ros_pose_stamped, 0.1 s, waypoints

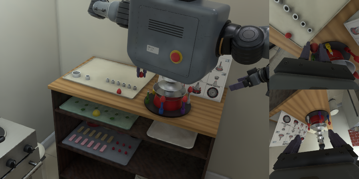R 376 -182 269, 7 76 -64, -100 9 0, 94. L 382 374 126, 0 0 -100, 70 -72 0, 29. Base. Camera -896 -429 861, 73 48 -49, 58 -81 7
right_pose: {position: {x: 0.3762, y: -0.1818, z: 0.2693}, orientation: {x: -0.613, y: 0.668, z: 0.284, w: 0.313}}
right_gripper: {position: 0.0940}
left_pose: {position: {x: 0.3818, y: 0.3743, z: 0.1262}, orientation: {x: 0.927, y: 0.375, z: 0.001, w: 0.001}}
left_gripper: {position: 0.0288}
base: {forward: 0.0000, left: 0.0000, turn_left: 0.000}

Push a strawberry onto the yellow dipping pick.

right_pose: {position: {x: 0.3765, y: -0.1817, z: 0.2698}, orientation: {x: -0.609, y: 0.671, z: 0.285, w: 0.312}}
left_pose: {position: {x: 0.4109, y: 0.3337, z: 0.1262}, orientation: {x: 0.870, y: 0.494, z: 0.000, w: 0.001}}
left_gripper: {position: 0.0230}
base: {forward: 0.0001, left: -0.0001, turn_left: 0.000}
